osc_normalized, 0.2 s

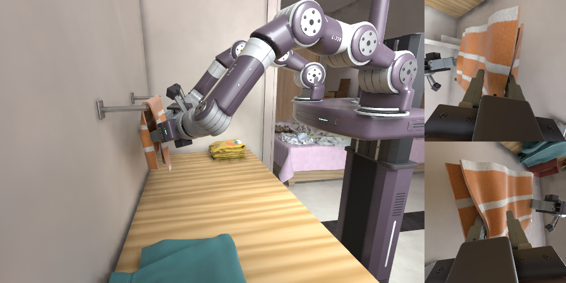R 671 -97 1063, 54 77 -33, -82 58 1, 40. L 680 110 1062, 55 -77 -32, 82 58 0, 40. Base. Camera 627 756 1212, -14 -96 -26, -99 15 -3

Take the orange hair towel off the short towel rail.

[-0.021, 0.000, 0.004, 0.000, 0.000, 0.000, 0.15, -0.029, -0.001, -0.003, 0.000, 0.000, 0.000, 0.16, 0.000, 0.000, 0.000]
